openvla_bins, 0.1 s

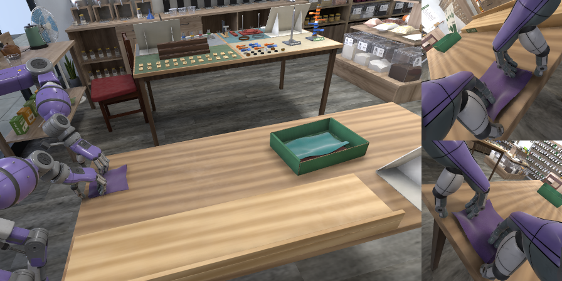R -430 184 919, 1 80 60, 80 -37 48, 40, tips 15 19 124, 21 74 125, 5 74 125, -13 75 122. L -457 126 1008, 3 86 52, -99 -6 16, 41, tips 15 -19 125, 21 -75 126, 4 -75 125, -12 -75 121. Base. Camera 658, -7 -82 -57

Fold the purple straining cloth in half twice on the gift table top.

124 130 129 134 135 122 109 128 128 128 128 128 128 127 128 128 128 128 128 125 130 129 126 134 117 108 128 128 128 128 128 128 128 128 128 128 128 128 128 128 128
